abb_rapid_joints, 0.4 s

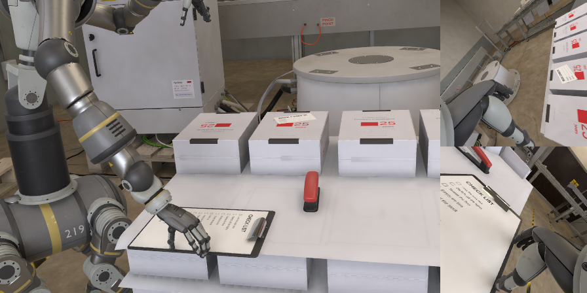R joints -35 58 -1 63 125 7 -24, 176 -684 615, 0 0 -100, 63 -78 0, 69, tips 12 -2 104, 18 80 105, 3 80 105, -11 81 102, -23 79 90. L joints 82 1 -56 101 26 -115 64, 590 -94 1047, 0 0 -100, -100 0 0, 81, tips 13 10 103, 18 -89 104, 3 -89 105, -11 -90 102, -24 -88 86. Torso joints 208. Camera -294 -1655 1222, 48 81 -33, 84 -54 -9
T_ROB_R: MoveAbsJ [-35.3,58.3,-0.8,63.5,125.4,6.7,-24.0], vmax, fine, tool0;
T_ROB_R: g_MoveTo 69.3;
T_ROB_R: Set_thumb [12.1,-1.6,104.4];
T_ROB_R: Set_index [17.6,80.2,105.2];
T_ROB_R: Set_middle [3.4,80.4,105.3];
T_ROB_R: Set_ring [-10.8,81.0,102.3];
T_ROB_R: Set_little [-22.6,79.5,90.0];
T_ROB_L: MoveAbsJ [81.8,0.5,-56.1,101.0,25.7,-114.8,63.9], vmax, fine, tool0;
T_ROB_L: g_MoveTo 80.6;
T_ROB_L: Set_thumb [12.6,10.3,103.3];
T_ROB_L: Set_index [17.7,-89.0,104.3];
T_ROB_L: Set_middle [3.3,-89.5,105.3];
T_ROB_L: Set_ring [-10.5,-90.1,102.1];
T_ROB_L: Set_little [-23.6,-87.9,85.7];
Set_torso [208.0];

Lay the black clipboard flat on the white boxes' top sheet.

T_ROB_R: MoveAbsJ [-35.1,60.5,-4.5,65.4,130.4,9.5,-25.6], vmax, fine, tool0;
T_ROB_R: Set_thumb [12.3,-0.7,104.5];
T_ROB_R: Set_index [17.7,80.7,105.4];
T_ROB_R: Set_middle [3.4,80.6,105.3];
T_ROB_R: Set_ring [-10.8,80.5,102.2];
T_ROB_R: Set_little [-23.0,81.1,89.2];
T_ROB_L: MoveAbsJ [81.7,0.6,-56.1,101.0,25.6,-114.7,64.0], vmax, fine, tool0;
Set_torso [208.9];
